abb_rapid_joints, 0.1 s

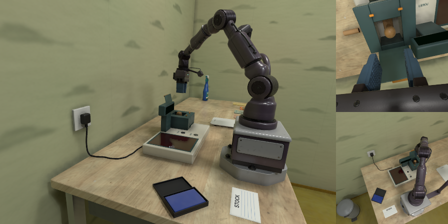R joints 24 33 -15 90 15 63 -44, 370 -238 241, 0 11 -99, 0 99 11, 39. Camera 71 758 386, 34 -91 -25, -93 -36 4
MoveAbsJ [23.9,32.5,-15.2,89.8,14.6,63.3,-44.3], vmax, fine, tool0;
g_MoveTo 39.0;

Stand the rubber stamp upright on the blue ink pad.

MoveAbsJ [24.9,35.6,-14.4,90.2,15.7,60.3,-45.5], vmax, fine, tool0;
